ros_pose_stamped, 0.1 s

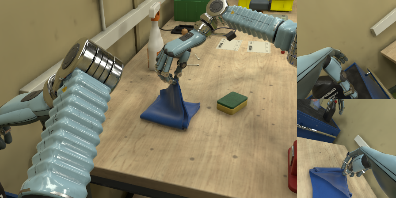R 489 -523 138, 0 0 -100, 76 65 0, 0, tips 15 82 126, 26 93 127, 6 94 127, -11 90 122, -28 92 106. L 619 -16 228, 0 0 -100, -100 0 0, 108, tips 16 -23 126, 25 -155 127, 6 -155 127, -11 -156 122, -28 -156 103. Camera 234 366 605, 31 -81 -50, -94 -34 -4
right_pose: {position: {x: 0.4888, y: -0.5234, z: 0.1380}, orientation: {x: -0.420, y: -0.908, z: -0.001, w: 0.001}}
right_gripper: {position: 0.0000}
right_thumb: {thumb_x: 0.0152, thumb_y: 0.0816, thumb_z: 0.1256}
right_index: {index_x: 0.0258, index_y: 0.0933, index_z: 0.1274}
right_middle: {middle_x: 0.0059, middle_y: 0.0937, middle_z: 0.1267}
right_ring: {ring_x: -0.0111, ring_y: 0.0898, ring_z: 0.1222}
right_little: {little_x: -0.0275, little_y: 0.0924, little_z: 0.1061}
left_pose: {position: {x: 0.6189, y: -0.0157, z: 0.2283}, orientation: {x: 0.707, y: -0.707, z: 0.000, w: 0.000}}
left_gripper: {position: 0.1080}
left_thumb: {thumb_x: 0.0161, thumb_y: -0.0227, thumb_z: 0.1263}
left_index: {index_x: 0.0249, index_y: -0.1552, index_z: 0.1273}
left_middle: {middle_x: 0.0065, middle_y: -0.1551, middle_z: 0.1273}
left_ring: {ring_x: -0.0113, ring_y: -0.1559, ring_z: 0.1224}
left_little: {little_x: -0.0279, little_y: -0.1558, little_z: 0.1031}

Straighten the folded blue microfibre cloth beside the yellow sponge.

right_pose: {position: {x: 0.4860, y: -0.5265, z: 0.1318}, orientation: {x: -0.420, y: -0.908, z: -0.001, w: 0.001}}
right_thumb: {thumb_x: 0.0176, thumb_y: 0.0993, thumb_z: 0.1178}
right_index: {index_x: 0.0224, index_y: 0.0815, index_z: 0.1227}
right_middle: {middle_x: 0.0057, middle_y: 0.0877, middle_z: 0.1245}
right_ring: {ring_x: -0.0111, ring_y: 0.0897, ring_z: 0.1222}
right_little: {little_x: -0.0274, little_y: 0.0923, little_z: 0.1060}
left_pose: {position: {x: 0.6188, y: -0.0159, z: 0.2284}, orientation: {x: 0.707, y: -0.707, z: 0.000, w: 0.000}}
